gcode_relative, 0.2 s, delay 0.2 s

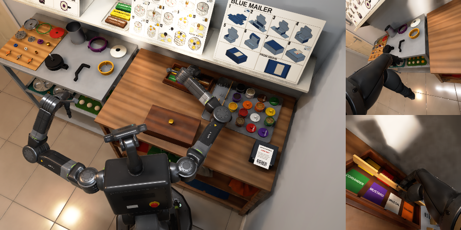R 703 -344 58, 8 -14 -99, 83 -53 15, 0, tips 16 39 124, 23 54 126, 5 54 125, -10 43 55, -22 42 51. L 480 328 228, 0 0 -100, -100 0 0, 96, tips 15 12 123, 21 -106 124, 4 -106 125, -13 -107 122, -28 -104 102. Base. Camera -338 -150 1471, 49 -3 -87, -11 -99 -3

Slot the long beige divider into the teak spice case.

T1 G91 G1 X1.5 Y-1.2 Z-1.0 A0.4 B0.4 C0.0 S0.0
T2 G91 G1 X-0.3 Y0.1 Z0.1
